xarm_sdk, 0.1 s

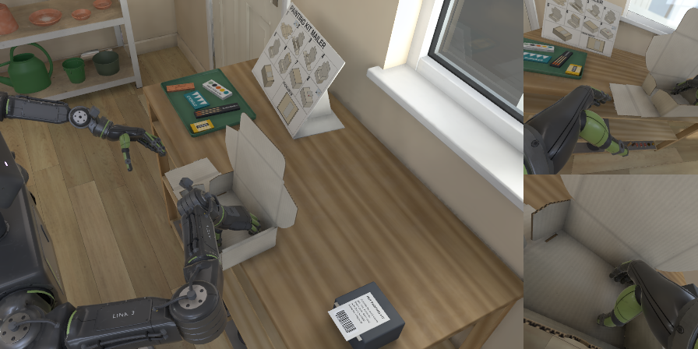R 530 -41 816, 1 0 -100, 100 5 1, 77, tips 12 0 124, 21 93 126, 4 91 125, -12 94 122, -27 95 107. L 403 311 849, 16 -78 -60, -98 -20 -1, 96, tips 15 9 124, 21 -101 126, 4 -103 125, -13 -104 122, -27 -101 104. Base. Camera 215 -768 1843, 34 62 -71, 89 -46 2
right.set_servo_cartesian([530.4, -40.8, 816.3, 179.4, -0.2, 93.0])
right.set_gripper_position(681)
right.move_thumb(11.8, 0.0, 123.9)
right.move_index(20.7, 92.6, 125.7)
right.move_middle(4.3, 91.2, 124.6)
right.move_ring(-12.3, 93.9, 121.8)
right.move_little(-27.2, 94.7, 106.7)
left.set_servo_cartesian([402.9, 310.9, 848.5, -179.0, -53.0, -79.5])
left.set_gripper_position(850)
left.move_thumb(14.8, 9.5, 123.7)
left.move_index(21.1, -100.9, 125.8)
left.move_middle(3.7, -103.5, 125.1)
left.move_ring(-12.6, -103.7, 121.8)
left.move_little(-27.5, -101.1, 104.0)
base.move(0.0, 0.0, 0.0)

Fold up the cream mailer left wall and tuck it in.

right.set_servo_cartesian([528.2, -42.6, 803.2, 180.1, 0.0, 92.7])
right.set_gripper_position(674)
right.move_thumb(15.0, 1.6, 124.5)
right.move_index(20.6, 91.9, 125.7)
right.move_middle(4.1, 92.6, 125.6)
right.move_ring(-12.2, 93.5, 121.7)
right.move_little(-27.3, 94.8, 106.7)
left.set_servo_cartesian([402.6, 316.7, 839.9, -179.4, -54.4, -78.7])
left.move_thumb(14.6, 9.4, 124.1)
left.move_index(21.2, -102.8, 125.1)
left.move_middle(3.7, -103.7, 125.1)
left.move_ring(-12.5, -103.9, 121.5)
left.move_little(-27.6, -102.3, 102.9)
base.move(0.0, 0.1, 0.0)
